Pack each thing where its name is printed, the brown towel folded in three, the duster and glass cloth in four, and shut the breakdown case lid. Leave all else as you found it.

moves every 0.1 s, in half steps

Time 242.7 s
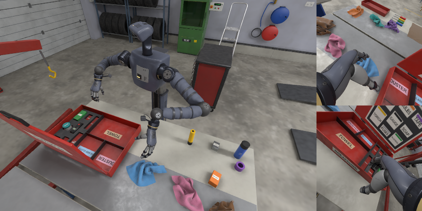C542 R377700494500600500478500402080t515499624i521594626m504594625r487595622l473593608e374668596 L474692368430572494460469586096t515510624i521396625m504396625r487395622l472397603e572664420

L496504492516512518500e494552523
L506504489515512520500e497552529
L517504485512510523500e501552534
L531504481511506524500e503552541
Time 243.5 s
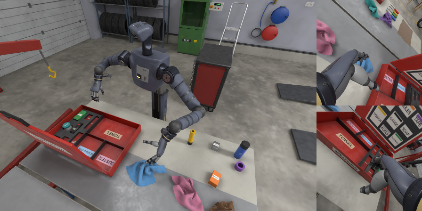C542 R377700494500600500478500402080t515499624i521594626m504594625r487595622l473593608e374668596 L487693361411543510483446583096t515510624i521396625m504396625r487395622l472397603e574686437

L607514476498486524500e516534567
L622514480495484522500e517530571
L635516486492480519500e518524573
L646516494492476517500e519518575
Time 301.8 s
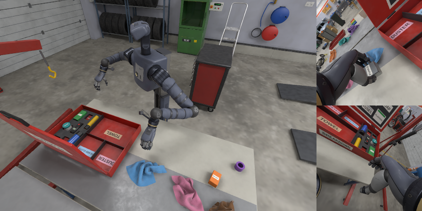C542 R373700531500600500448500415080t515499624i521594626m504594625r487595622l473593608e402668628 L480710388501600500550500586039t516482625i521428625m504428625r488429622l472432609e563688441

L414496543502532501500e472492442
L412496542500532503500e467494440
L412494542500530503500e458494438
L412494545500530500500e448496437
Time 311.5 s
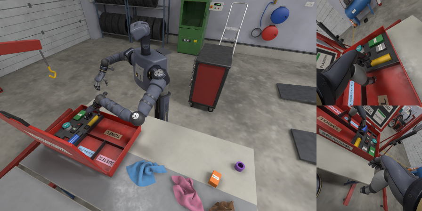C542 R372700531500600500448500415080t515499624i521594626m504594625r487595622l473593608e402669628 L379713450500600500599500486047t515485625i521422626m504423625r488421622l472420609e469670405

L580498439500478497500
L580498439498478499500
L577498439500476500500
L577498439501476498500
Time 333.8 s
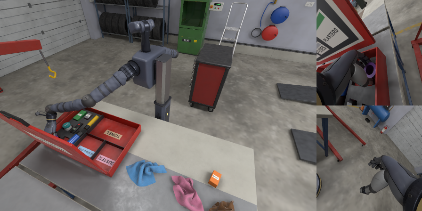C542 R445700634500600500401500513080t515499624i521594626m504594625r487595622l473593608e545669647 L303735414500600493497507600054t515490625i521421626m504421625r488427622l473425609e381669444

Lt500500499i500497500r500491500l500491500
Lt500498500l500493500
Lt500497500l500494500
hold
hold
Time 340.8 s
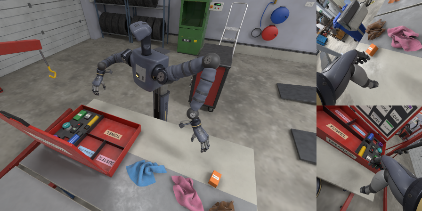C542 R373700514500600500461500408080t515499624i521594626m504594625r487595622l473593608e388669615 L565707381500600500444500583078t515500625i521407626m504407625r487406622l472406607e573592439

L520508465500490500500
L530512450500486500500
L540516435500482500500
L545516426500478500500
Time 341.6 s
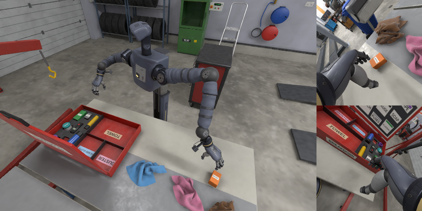C542 R373700514500600500461500408080t515499624i521594626m504594625r487595622l473593608e388669615 L581714354500600500423500564078t515500625i521407626m504407625r487406622l472406607e571606423

L538526441500486500500
L532530454498490499500
L522532469498494499500
L516528480
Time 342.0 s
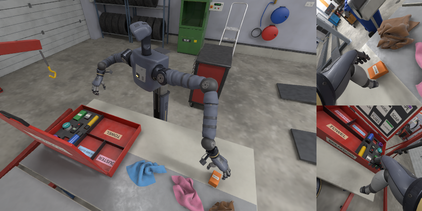C542 R373700514500600500461500408080t515499624i521594626m504594625r487595622l473593608e388669615 L588720344499600501419499558078t515500625i521407626m504407625r487406622l472406607e571618418

L512520489
L508512493
L503506497
hold
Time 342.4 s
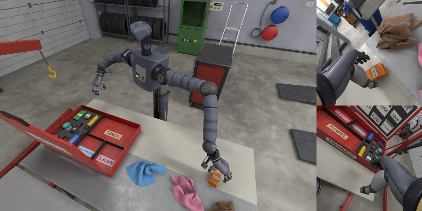C542 R373700514500600500461500408080t515499624i521594626m504594625r487595622l473593608e388669615 L590724341500600500418499558078t515500625i521407626m504407625r487406622l472406607e571623416

hold
hold
L500504500t500498500m500501500
L502510501t500493501i500502500m500502500r500501500l500501500
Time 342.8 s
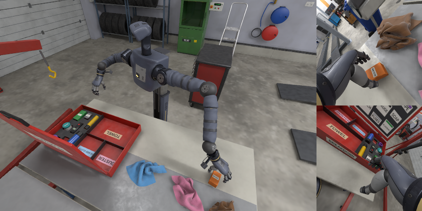C542 R373700514500600500461500408080t515499624i521594626m504594625r487595622l473593608e388669615 L590725341500600500418500558076t515499625i521407626m504407625r487406622l472406607e571623416

L502518501t500499500i500499500m500501500
L502524501t500494500i500503500m500502500r500502500l500501501
L502526501t500503500i500499500m500501500r500502500
L500524500498500499500t500496500i500503500m500502500r500503500l500502501
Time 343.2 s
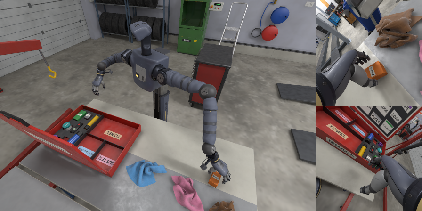C542 R373700514500600500461500408080t515499624i521594626m504594625r487595622l473593608e388669615 L590730341500600500418500558072t515496625i521408626m504409625r488409622l473408608e571626415

L500524500t500500499i500501500m500502500
L500522500t500500499i500499500m500501500r500502500l500501500
L500518500t500494500i500503500m500503500
L500510500t500498500i500499500m500501500
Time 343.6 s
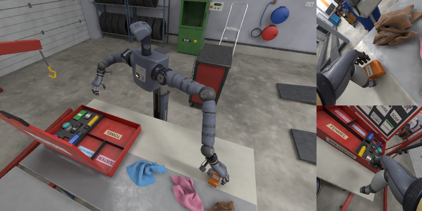C542 R373700514500600500461500408080t515499624i521594626m504594625r487595622l473593608e388669615 L590734341500600500418500558066t515492625i521410626m504412625r488411622l473410609e571630415

L500504500t500492500i500503500m500502500
Lt500504500m500499500l500502501
Lt500504500
Ll500501500
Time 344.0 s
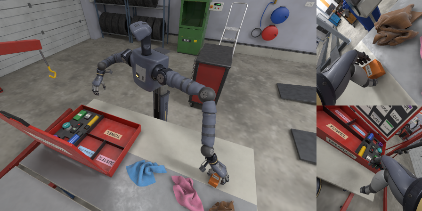C542 R373700514500600500461500408080t515499624i521594626m504594625r487595622l473593608e388669615 L590734341500600500418500558067t515493625i521412626m504411625r488411622l473411609e571631414

Lt500496500i500502500m500504500r500504500l500504500
Lt500496500m500505500r500505500l500504500
Lt500496500i500503500m500505500r500505500l500505500
Lt500496500i500503500m500505500r500505500l500505500
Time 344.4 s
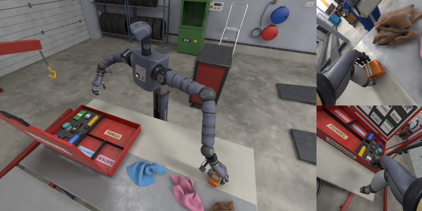C542 R373700514500600500461500408080t515499624i521594626m504594625r487595622l473593608e388669615 L590734341500600500418500558059t515490625i521415626m504416625r488416622l473417609e571631414

Li500503500m500505500r500505500l500504500
Lt500496500i500503500m500505500r500505500l500504500
Lt500496500i500504500m500505500r500505500l500504500
Lt500496500m500505500r500505500l500504500
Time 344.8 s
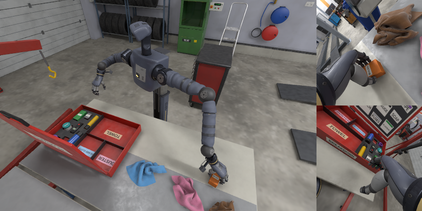C542 R373700514500600500461500408080t515499624i521594626m504594625r487595622l473593608e388669615 L590734341500600500418500558050t515486625i521419626m504422626r488422622l473422609e571631414

Lt500496500i500504500m500505500r500505500l500504500
Lt500501500i500505500m500500499r500501500l500505500
Li500506500r500499500l500505500
Li500506500m500499500l500505500
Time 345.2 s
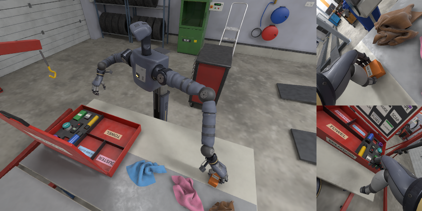C542 R373700514500600500461500408080t515499624i521594626m504594625r487595622l473593608e388669615 L590734341500600500418500558049t515487625i521424626m504423625r488423622l473428609e571631414

Lt500498499i500502499r500501500l500499500
Lt500490499i500504499m500502500l500498500
Lt501483498i500506499m500504499r500502500
Lt501481497i500509498m500505498r500503499
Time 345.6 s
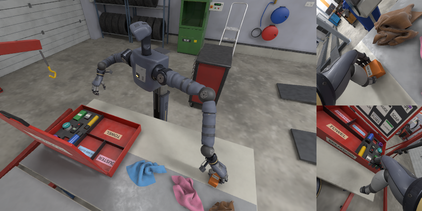C542 R373700514500600500461500408080t515499624i521594626m504594625r487595622l473593608e388669615 L590734341500600500418500558046t515485624i521424626m504424625r488424622l473427609e571631414

L500496500i500510498m500504499
L500490500t501482497i499512498m500506499l500501500
L500478500
L499468502
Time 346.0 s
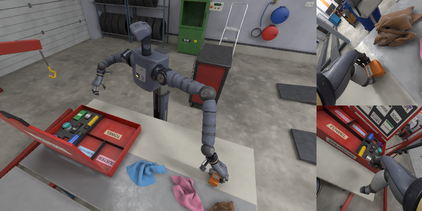C542 R373700514500600500461500408080t515499624i521594626m504594625r487595622l473593608e388669615 L590732341500600500418500558045t516484624i521424625m504424625r487425621l472428609e571629415

L495452503t500482497m500505499
L488440506
L479432506500504500500
L470436509502508501500
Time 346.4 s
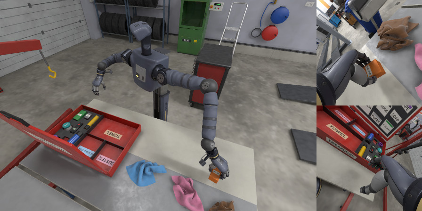C542 R373700514500600500461500408080t515499624i521594626m504594625r487595622l473593608e388669615 L587720342500600499419501559045t516484624i520425625m504424625r487425621l472428609e571619417

L460450511502516501500
L450468511500524500500
L443482510500530500500
L440490511500532500500
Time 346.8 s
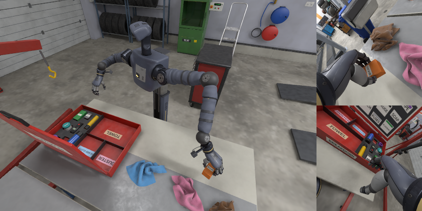C542 R373700514500600500461500408080t515499624i521594626m504594625r487595622l473593608e388669615 L575712345500600500432501573045t516484624i520425625m504424625r487425621l472428609e571610421

L437494511502534501500
L436494513502534501500
L436494513500534500500
L437494514500534500500e496486505
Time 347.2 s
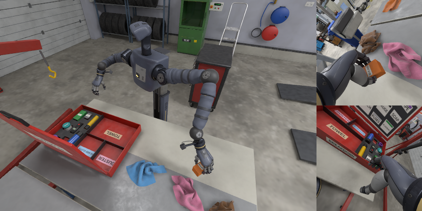C542 R373700514500600500461500408080t515499624i521594626m504594625r487595622l473593608e388669615 L562711348501600500453500588045t516484624i520425625m504424625r487425621l472428609e571607423

L436496513500534500500e496488502
L436496513500534500500
L437494511502534501500
L439494512500534503500
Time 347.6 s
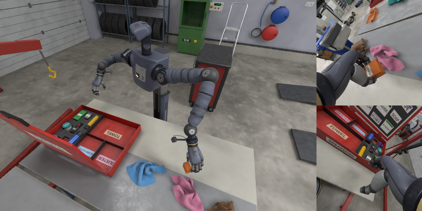C542 R373700514500600500461500408080t515499624i521594626m504594625r487595622l473593608e388668615 L548710350500600500477500597045t516484624i520425625m504424625r487425621l472428609e570605423

L439494512499534502500
L436494513500534500500
L436494513500534500500t499482497i500511498m501505499
L437494511500534500500
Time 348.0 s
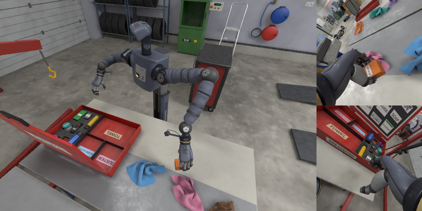C542 R373700514500600500461500408080t515499624i521594626m504594625r487595622l473593608e388668615 L534709353500600500503500600045t515484624i521425625m504424625r487425621l472428609e570604423

L437494511502534501500
L437494514502534501500
L437494514500534500500
L436494513500534500500
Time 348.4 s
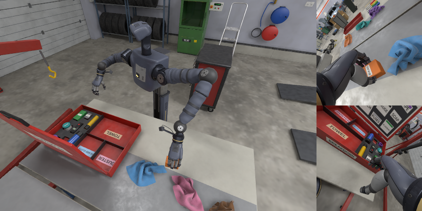C542 R373700514500600500461500408080t515499624i521594626m504594625r487595622l473593608e388669615 L520707356501600500529500596045t515484624i521425625m504424625r487424621l472428609e568604421

L437494511500534500500
L440494511499534502500e473488483
L446494510500530503500e470486483
L453496511502524501500
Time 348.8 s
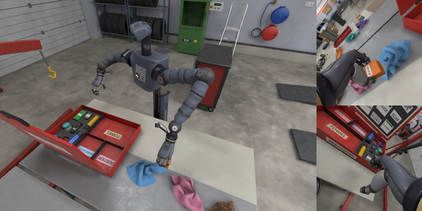C542 R373700514500600500461500408080t515499624i521594626m504594625r487595622l473593608e388669615 L507707358500600500551500586045t515484624i521425625m504424625r487424621l472428609e562602417

L467496506500518500500
L480498502500510500500
L492498501
hold
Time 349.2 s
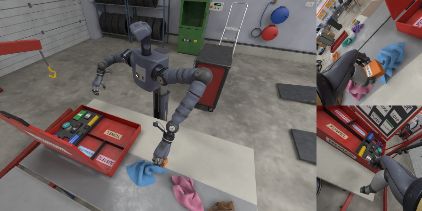C542 R373700514500600500461500408080t515499624i521594626m504594625r487595622l473593608e388669615 L503706359500600500556500583045t515484624i521425625m504424625r487424621l472428609e559601415

hold
L502500501500502500500
hold
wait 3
L500498500
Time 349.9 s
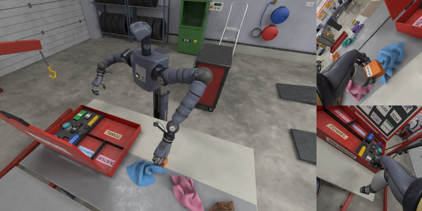C542 R373700514500600500461500408080t515499624i521594626m504594625r487595622l473593608e388669615 L503706359500600500557500582045t515484624i521425625m504424625r487424621l472428609e559600415

L501498498
hold
hold
hold
B500500498
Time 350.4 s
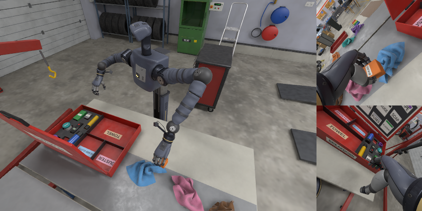C542 R373700514500600500461500408080t515499624i521594626m504594625r487595622l473593608e388669615 L504706359500600500557500582045t515484624i521425625m504424625r487424621l472428609e558600415

B500500492
B500500482
B500500472
L496498502 B500500463
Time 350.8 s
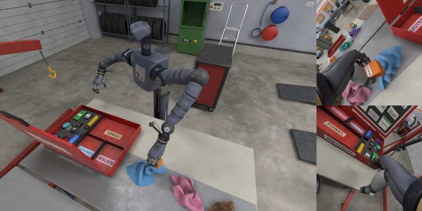C542 R373700521500600500455500411080t515499624i521594626m504594625r487595622l473593608e392669620 L493706358500600500562500579045t515484624i521425625m504424625r487424621l472428609e553600412

R500500503 B500500455
R500500503 B500500448
L499500502 B500500441
R499500502 B500500435
